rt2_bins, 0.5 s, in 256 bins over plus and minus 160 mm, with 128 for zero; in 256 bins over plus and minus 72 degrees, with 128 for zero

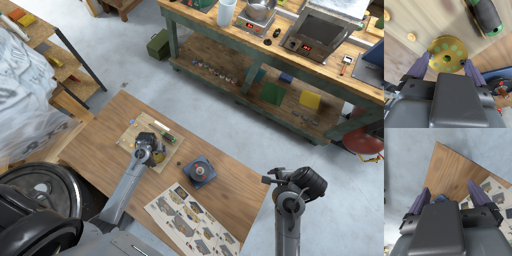R 401 -245 252, 0 0 -100, -86 -51 0, 94. L 314 302 72, 0 0 -100, 51 -86 0, 88. Base. Camera 210 27 965, 33 18 -93, 47 -88 0

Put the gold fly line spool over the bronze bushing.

0 128 128 128 128 128 128 0 135 70 156 128 128 194 42 128 128 128
